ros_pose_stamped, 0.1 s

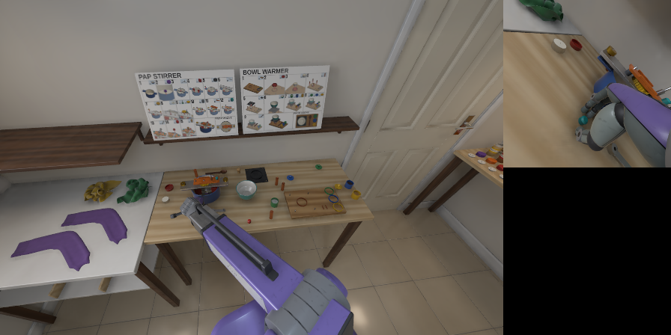R 680 152 15, -1 -4 -100, 99 -16 0, 26, tips 15 27 122, 24 68 122, 7 66 123, -8 31 78, -19 32 71. Base. Camera 30 136 892, 66 -31 -69, -43 -90 0
pose: {position: {x: 0.6799, y: 0.1524, z: 0.0150}, orientation: {x: 0.761, y: 0.648, z: -0.017, w: 0.015}}
gripper: {position: 0.0257}
thumb: {thumb_x: 0.0153, thumb_y: 0.0267, thumb_z: 0.1219}
index: {index_x: 0.0237, index_y: 0.0683, index_z: 0.1225}
middle: {middle_x: 0.0066, middle_y: 0.0665, middle_z: 0.1225}
ring: {ring_x: -0.0083, ring_y: 0.0312, ring_z: 0.0782}
little: {little_x: -0.0185, little_y: 0.0324, little_z: 0.0706}
base: {forward: 0.0000, left: 0.0000, turn_left: 0.000}

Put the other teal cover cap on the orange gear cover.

pose: {position: {x: 0.6803, y: 0.1521, z: 0.0139}, orientation: {x: 0.761, y: 0.648, z: -0.017, w: 0.016}}
gripper: {position: 0.0247}
thumb: {thumb_x: 0.0148, thumb_y: 0.0297, thumb_z: 0.1209}
index: {index_x: 0.0237, index_y: 0.0682, index_z: 0.1225}
middle: {middle_x: 0.0066, middle_y: 0.0663, middle_z: 0.1226}
ring: {ring_x: -0.0083, ring_y: 0.0305, ring_z: 0.0772}
little: {little_x: -0.0180, little_y: 0.0319, little_z: 0.0704}
